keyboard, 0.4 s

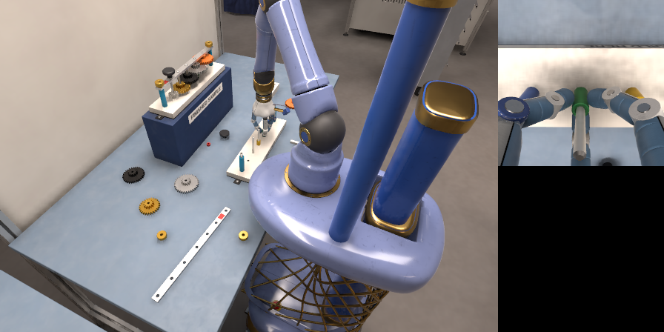R 57 770 954, 3 100 -1, -81 2 -58, 14, tips 0 -16 146, 14 8 146, -12 7 147. Base. Camera 822, 0 71 70, 100 0 0

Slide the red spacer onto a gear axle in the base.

> r2 z12 thumb 0 -4 1 index 4 2 1 middle -6 3 1
